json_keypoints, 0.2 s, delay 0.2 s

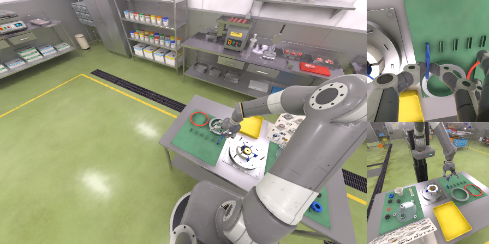R 546 110 157, 3 9 -100, 25 96 10, 1, tips 0 -14 175, 30 95 176, 0 10 178, -30 99 175. Base. Camera 8 188 911, 55 25 -80, 41 -91 0
{"arm": {"points": [542.2, 99.2, 276.8, 543.2, 100.4, 156.4, 548.4, 120.3, 158.4], "thumb": [0.0, -13.7, 175.3], "index": [30.3, 94.8, 176.0], "middle": [0.0, 10.2, 177.8], "ring": [-30.3, 99.2, 174.8]}, "base": [0.0, 0.0, 0.000]}

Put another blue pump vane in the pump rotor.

{"arm": {"points": [523.0, 34.3, 293.8, 523.9, 35.6, 173.3, 532.0, 53.8, 175.3], "thumb": [0.0, -5.0, 171.8], "index": [30.3, 94.4, 176.2], "middle": [0.0, -3.8, 171.5], "ring": [-30.3, 99.5, 174.7]}}
